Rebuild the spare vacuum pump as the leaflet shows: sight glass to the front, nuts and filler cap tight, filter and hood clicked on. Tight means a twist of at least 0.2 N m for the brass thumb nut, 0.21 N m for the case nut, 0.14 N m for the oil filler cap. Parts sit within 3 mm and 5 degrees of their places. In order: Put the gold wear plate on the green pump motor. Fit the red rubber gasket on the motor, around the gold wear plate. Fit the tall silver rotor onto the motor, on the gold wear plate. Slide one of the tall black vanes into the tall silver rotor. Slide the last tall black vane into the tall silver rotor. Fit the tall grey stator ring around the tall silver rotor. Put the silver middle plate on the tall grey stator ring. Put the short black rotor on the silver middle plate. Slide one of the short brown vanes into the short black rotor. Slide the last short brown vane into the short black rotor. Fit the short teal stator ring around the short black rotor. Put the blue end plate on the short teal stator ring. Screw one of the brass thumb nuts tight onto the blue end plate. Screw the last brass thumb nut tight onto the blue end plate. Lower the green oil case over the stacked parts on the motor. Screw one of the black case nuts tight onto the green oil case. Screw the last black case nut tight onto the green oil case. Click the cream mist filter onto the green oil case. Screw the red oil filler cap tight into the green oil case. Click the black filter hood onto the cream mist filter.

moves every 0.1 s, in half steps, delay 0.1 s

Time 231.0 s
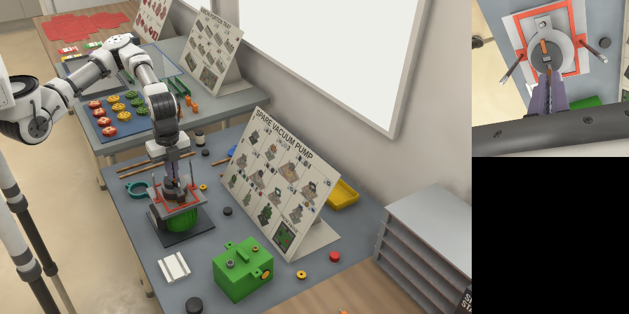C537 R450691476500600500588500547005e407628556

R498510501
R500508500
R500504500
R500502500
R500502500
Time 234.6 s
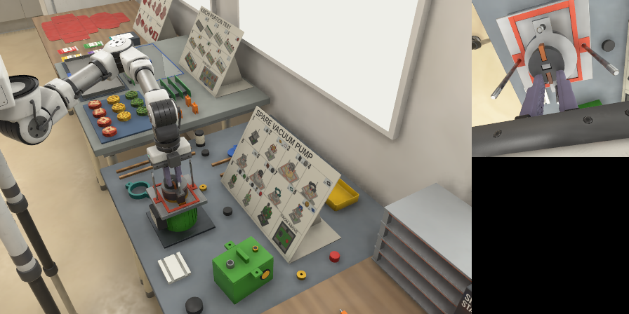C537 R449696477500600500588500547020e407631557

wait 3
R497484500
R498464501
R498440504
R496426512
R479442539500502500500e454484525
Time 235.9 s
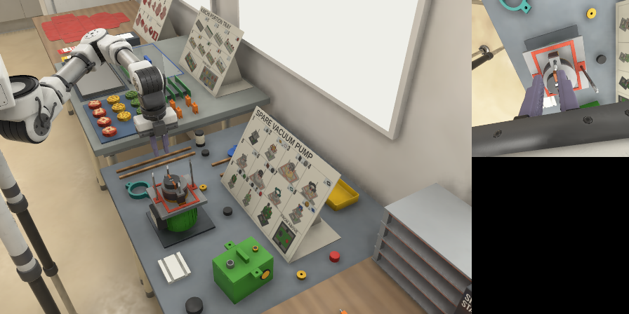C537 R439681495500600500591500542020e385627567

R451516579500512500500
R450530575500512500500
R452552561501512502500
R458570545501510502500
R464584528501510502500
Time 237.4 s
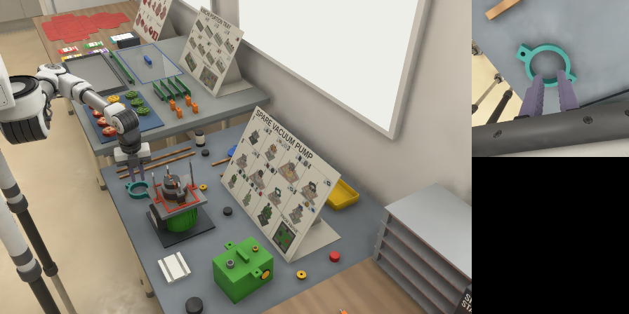C537 R410727519500600500597500525020e338657572

hold
R498504501500502500540
R500510503500502500540
R498512501500500500540
R500512500500500500540
R500512500500500500540
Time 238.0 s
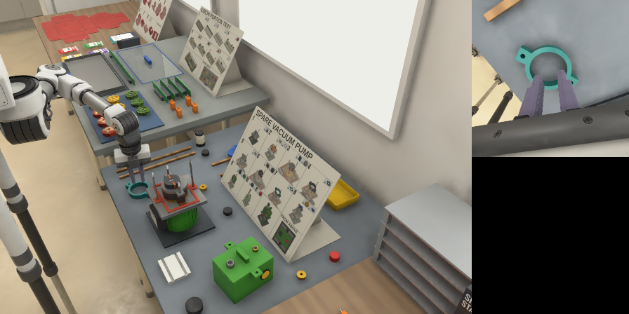C537 R410729519500600500597500525027e338657572

R498514501500500500540
R497512500500500500536
R498512501
R500512500
R500512500
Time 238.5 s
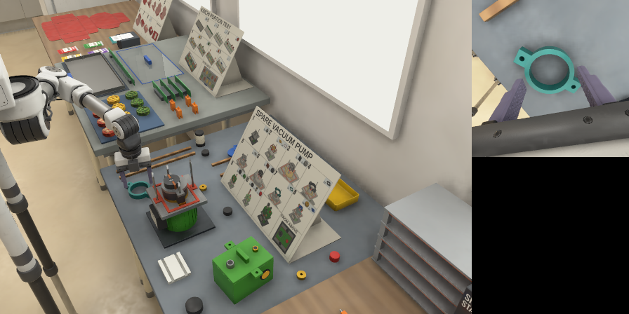C537 R410732519500600500597500524081e338659572

R498512501
R498512501
R497512500
R499512498
R500512500
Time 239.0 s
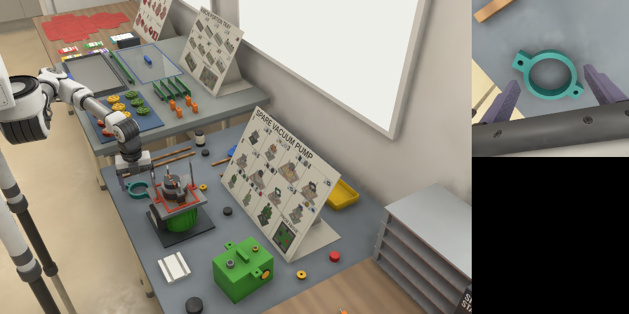C537 R409736519500600500597500524092e338660572

R500512500e496514498
R500512500
R500512500
hold
R500502500
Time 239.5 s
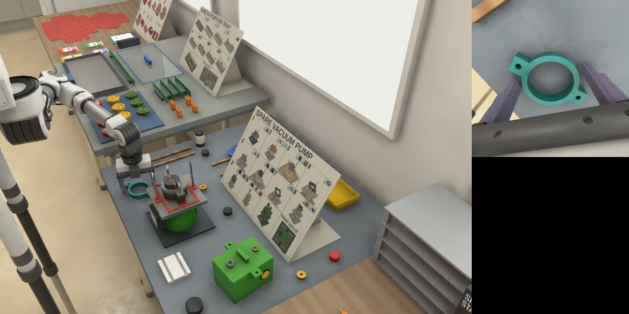C537 R409739519500600500597500524092e337663571

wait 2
R498500501500500500460
R498500501500500500460
R500500500500500500460
R500500500500500500460
R500500500500500500460
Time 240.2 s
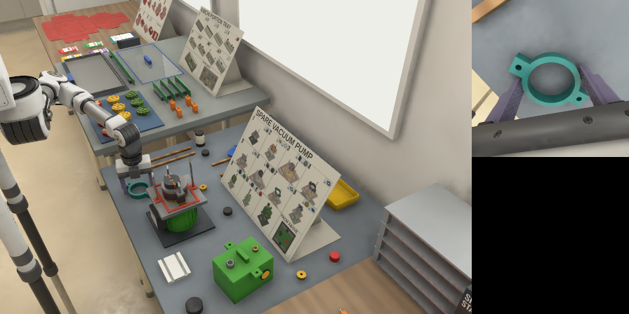C537 R409739519500600500597500524076e337663571

R500500500500500500490
R500500500500500500490
R500500500500500500490
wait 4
R503486500
R504466502500502500500
R505442504500506500500
R511424505500510500500
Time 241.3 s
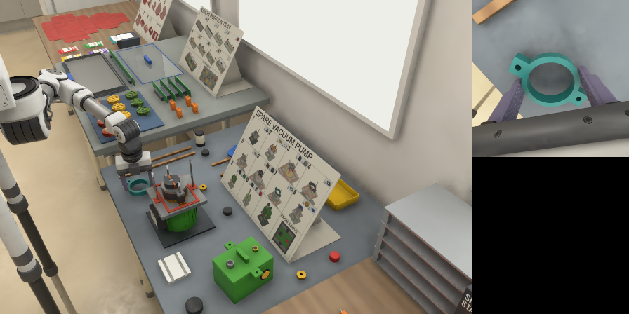C537 R410734520500600500597500523076e337661572

R521414505500512500500e513458508
R531412505500514500500
R536412502500516500500
R538412498500516500500
R536412492500516500500
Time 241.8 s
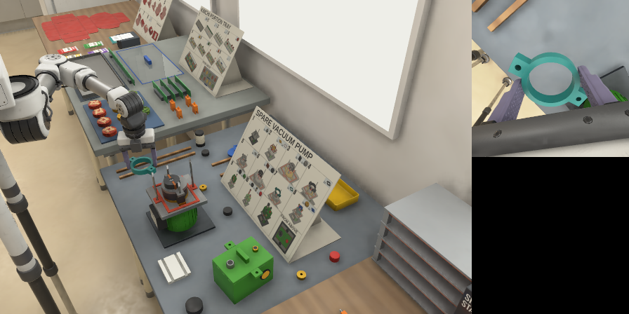C537 R417711520500600500599500511076e343648574

R532414487500518500500
R529414482500518500500
R529414475500520500500
R535424463500520500500
R541438451500518500500
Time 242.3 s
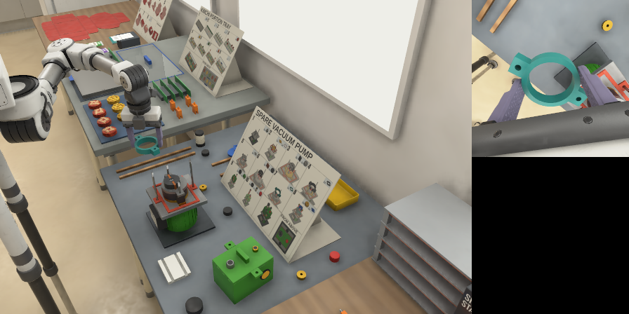C537 R425688515500600500600500493076e355636574

R548456439500518500500e596478486
R552474431500516500500
R553490426500514500500
R551498427500514500500
R545498432499512498500
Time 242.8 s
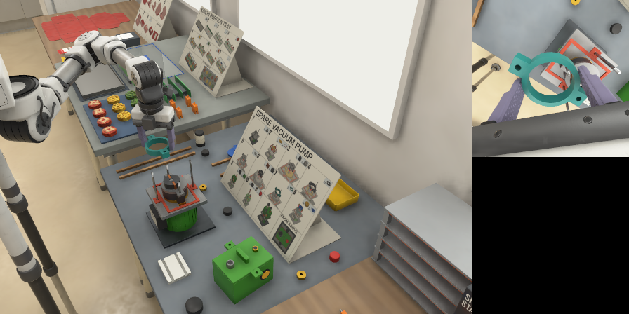C537 R438680498499600501598501478076e381629569

R539498438499510498500
R533504450499508498500
R527512459
R518518473500502500500
R508524487
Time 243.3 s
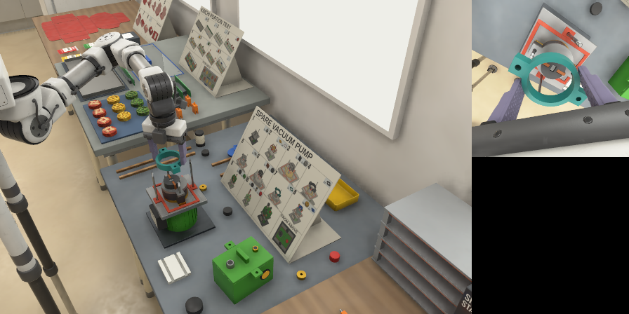C537 R448682483500600500596500471076e400627561

R502522496
R502518499
R500510500
hold
hold
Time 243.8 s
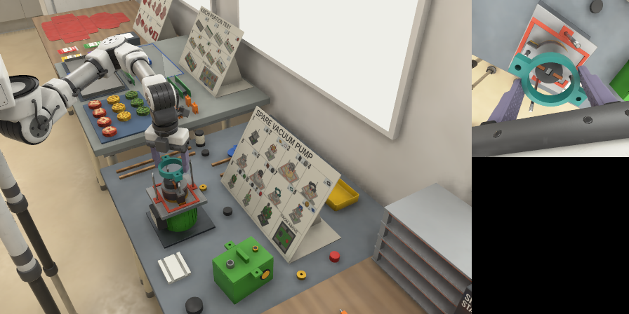C537 R448687482500600501596501471076e402630560

hold
R500502500
R500504500
R500506500
R500506500
R500504500
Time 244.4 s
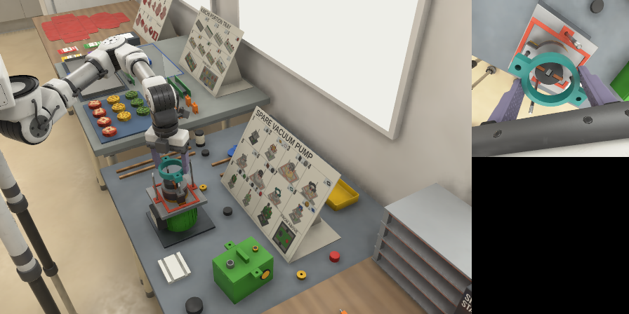C537 R448688482500600500596501471076e402630560

R500502500
hold
R500500500
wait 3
R500500500
R500502500
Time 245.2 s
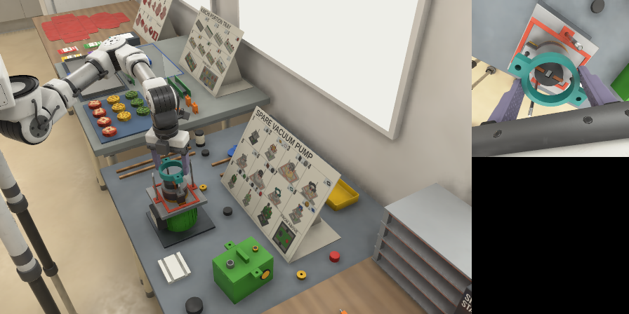C537 R448689482500600500596501471076e402631560

R499502498
R497502500
R500504500
R501504502
R500506500
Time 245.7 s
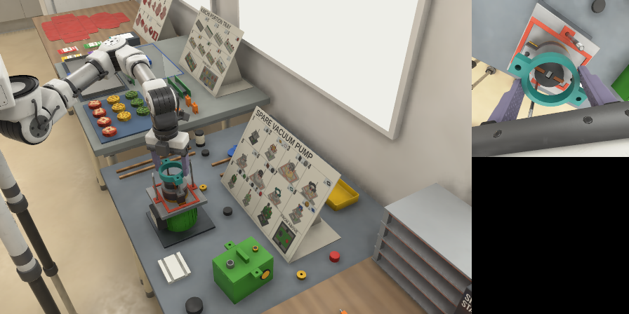C537 R448690482500600500596501471076e402631560

R500508500
R500508500
R500508500
R499510498
R499510498
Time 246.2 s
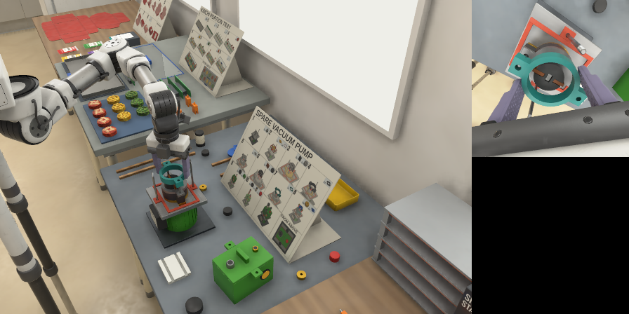C537 R448693482499600501596501471076e403632560

R497506500
R497504500
R500504500
R500504500
R500506500
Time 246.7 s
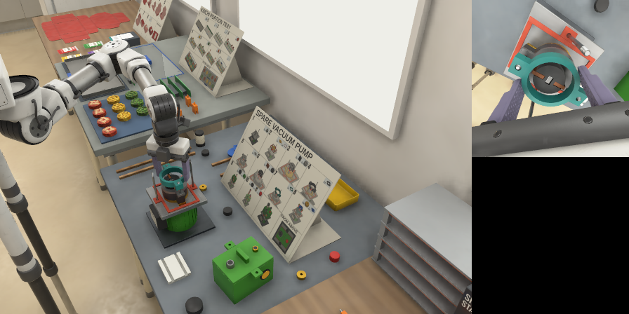C537 R448695482500600501596501470076e403633560

R500506500
R500508500
R500508500
R500508500
R500508500
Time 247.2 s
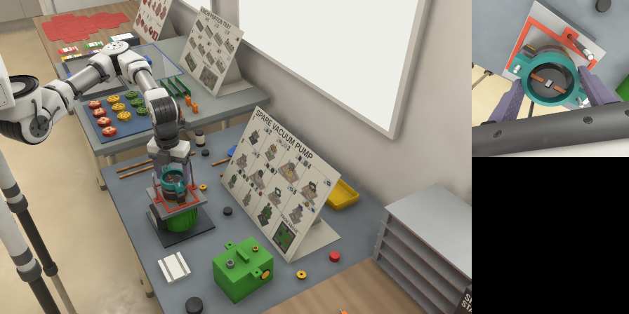C537 R448697482500600500596501471076e403635560

R500506500
R500504500
R500502500
R500502500
hold
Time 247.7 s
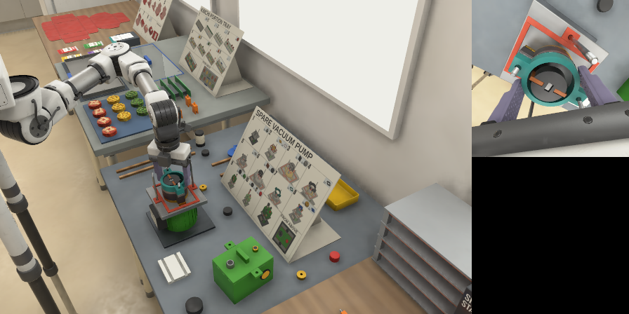C537 R448699482500600500596500471076e403636560

hold
R500502500500500500514
R500502500500500500512
hold
hold
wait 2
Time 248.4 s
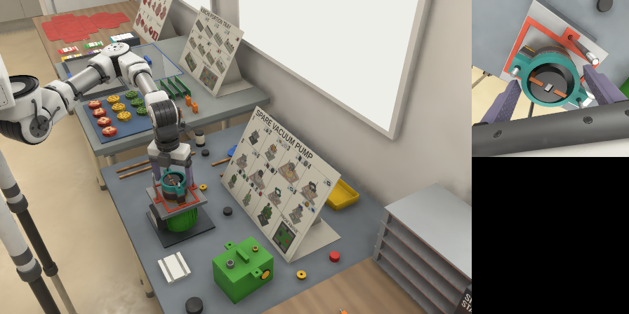C537 R448699482500600500596500471088e403636560

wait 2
R500484500
R500464500
R500438500
R500422503
R506428525500502500500
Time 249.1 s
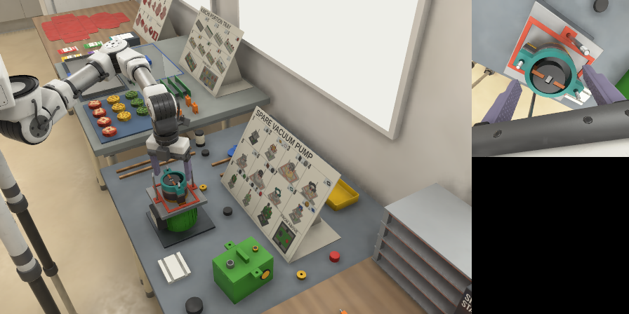C537 R448692482500600500596500471088e402632560

R514446551500504500500
R520470577497506500500
R523490591497508500500
R524500596498508497500
R524500596498510497500
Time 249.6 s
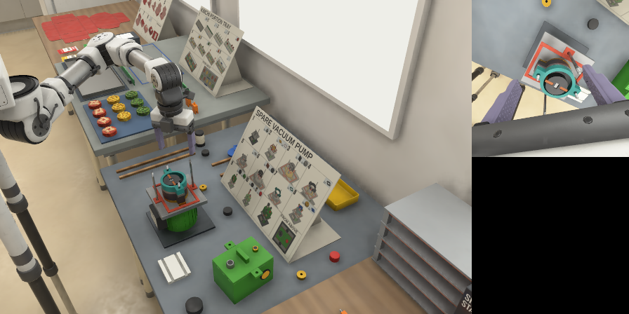C537 R452680497500600499594499467088e392629565

R526500595498512497500
R527502596498512497500
R528504595496512498500
R533506592496512498500
R538512588498512497500
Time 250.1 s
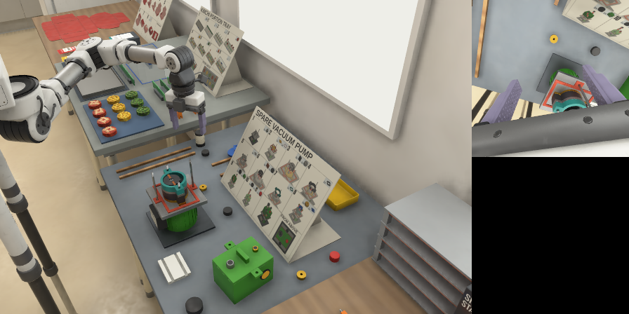C537 R459680523503600495590495457088e380635570

R544518586497514495500
R546526582497514495500
R550532577498512497500
R555536574498512497500
R557538573498512497500
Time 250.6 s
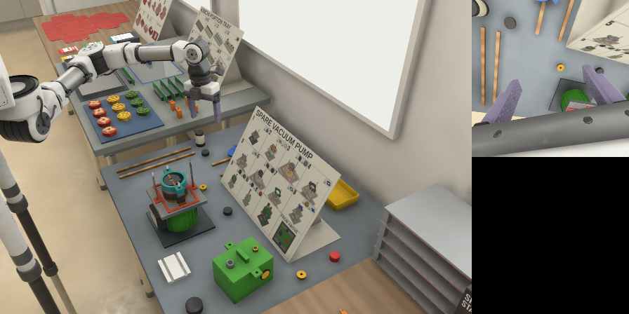C537 R471686546505599490584491446088e381640571

R558538574498510497500
R556538575499510496500
R553544571499508496500
R548554561499506496500
R542570541500504497500
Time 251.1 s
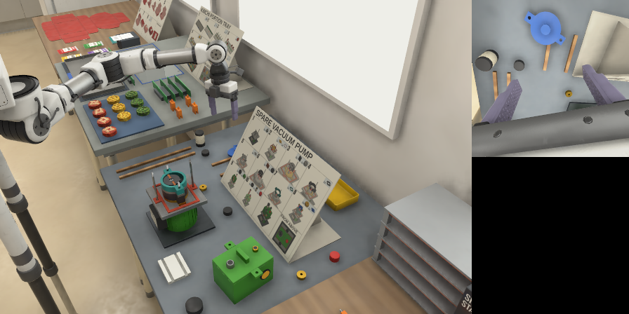C537 R486696567506599487578487439088e392646566

R532584521
R522588504
R514582492
R507566490
R505546494500500500500
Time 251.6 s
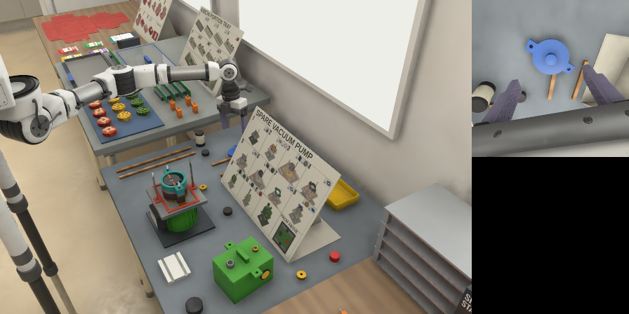C537 R493717572507599486577486437088e401655561

R502524496
hold
hold
hold
R502512499500500500460
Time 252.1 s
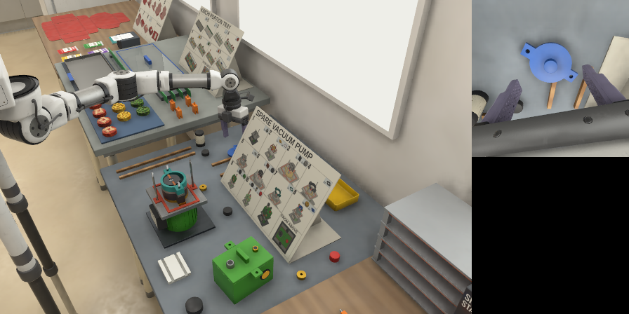C537 R494724571507599486577486437088e402658560

R502526496500500500460
R503536493500500500460
R504538492
R503534493500500497460
R501528494500500497467
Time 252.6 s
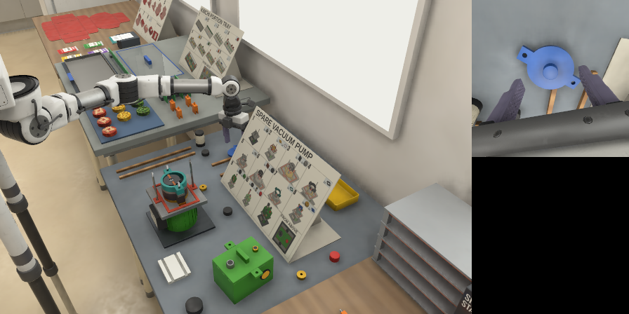C537 R494731570507599486577486437071e403662559

R500520497
R503512500
R503510500
R502510499
hold
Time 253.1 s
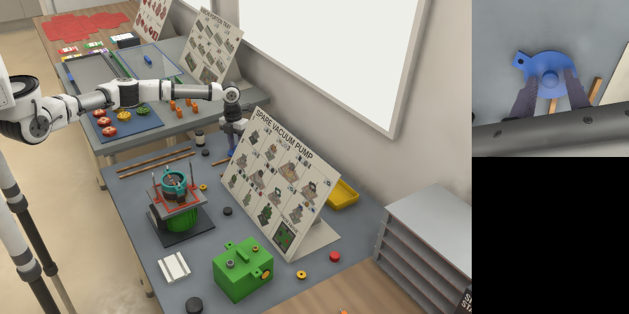C537 R495736570508599487576485437038e403664558

R500502500
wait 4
R502502499
hold
hold
R500502500500500500462
hold
hold
hold
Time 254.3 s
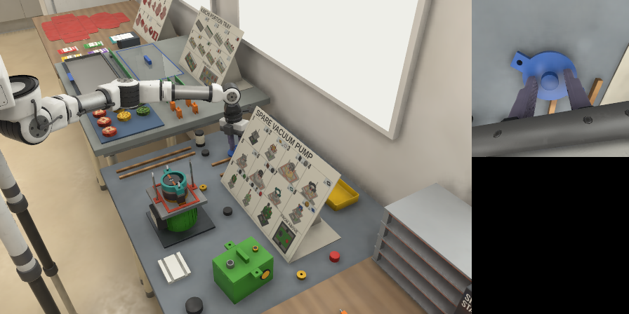C537 R495736569508599487576486437036e403665558

hold
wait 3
R501486502500498500500
R500466503
R499438506501496502500
R497416507501496502500e491466511
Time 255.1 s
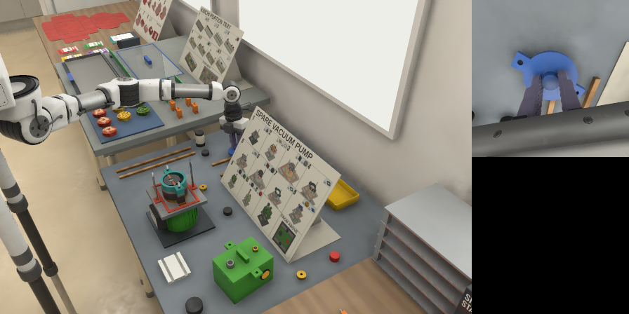C537 R495733570508599487577486438023e403663559

R495404503501494502500
R492402499501494502500
R484404487502492503500
R472412471502492503500
R459428453502492503500
